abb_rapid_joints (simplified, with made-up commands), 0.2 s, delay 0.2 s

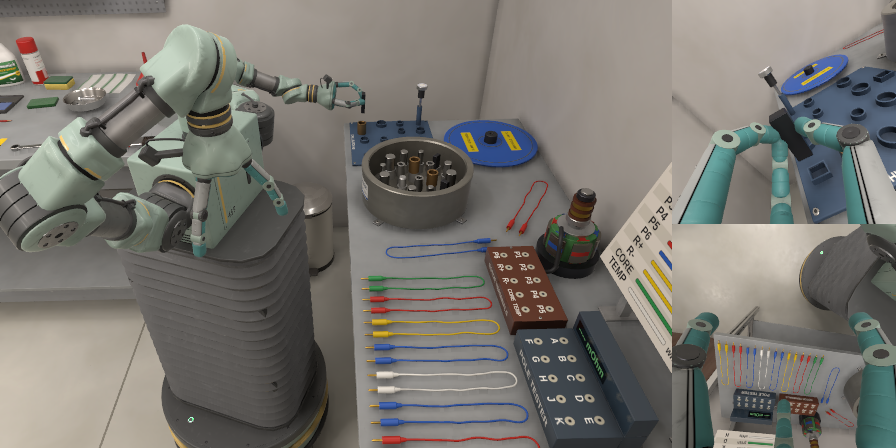R joints 166 50 -118 97 -112 162 66, 290 -318 1233, 0 0 -100, 0 100 0, 142, tips 0 -82 147, 71 41 147, -71 41 147. L joints 80 141 -112 106 -127 -37 -40, 183 695 955, 97 24 -9, 24 -97 1, 14, tips 0 21 145, 7 -10 142, -7 -10 142. Torso joints 253. Base. Camera 667 -841 1707, -28 73 -63, 94 34 -2
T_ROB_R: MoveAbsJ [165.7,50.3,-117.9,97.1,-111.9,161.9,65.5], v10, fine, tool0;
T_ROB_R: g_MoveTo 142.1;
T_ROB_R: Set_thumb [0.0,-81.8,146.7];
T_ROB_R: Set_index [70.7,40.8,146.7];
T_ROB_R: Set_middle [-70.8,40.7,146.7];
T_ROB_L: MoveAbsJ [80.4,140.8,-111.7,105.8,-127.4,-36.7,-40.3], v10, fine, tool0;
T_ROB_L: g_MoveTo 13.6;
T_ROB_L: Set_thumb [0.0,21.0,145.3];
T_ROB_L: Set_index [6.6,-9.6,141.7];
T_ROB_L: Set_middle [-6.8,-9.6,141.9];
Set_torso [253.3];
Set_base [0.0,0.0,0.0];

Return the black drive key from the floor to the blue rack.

T_ROB_R: Set_index [70.7,40.7,146.8];
T_ROB_L: MoveAbsJ [81.6,140.4,-112.9,105.6,-127.4,-36.4,-41.4], v30, fine, tool0;
T_ROB_L: g_MoveTo 0.0;
T_ROB_L: Set_thumb [0.0,9.0,140.2];
T_ROB_L: Set_index [3.2,-2.5,138.6];
T_ROB_L: Set_middle [-3.0,-2.5,138.6];
